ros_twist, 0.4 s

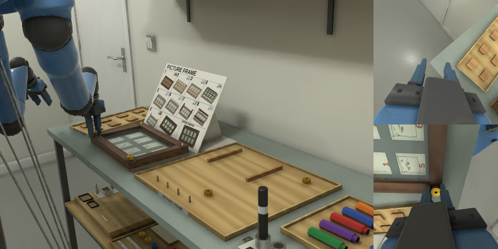R 435 241 904, 0 -1 -100, -100 -3 0, 24. L 393 575 981, 49 29 -82, 51 -86 0, 46. Base. Camera -426 -1257 1470, 64 70 -31, 73 -68 -5

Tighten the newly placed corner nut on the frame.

right_twist: {linear: {x: 0.000, y: 0.000, z: 0.000}, angular: {x: 0.00, y: 0.00, z: -0.01}}
right_gripper: {position: 0.038}
left_twist: {linear: {x: 0.000, y: 0.000, z: 0.000}, angular: {x: 0.00, y: 0.00, z: 0.00}}
left_gripper: {position: 0.046}
cmd_vel: {linear: {x: 0.000, y: 0.000}, angular: {z: 0.000}}
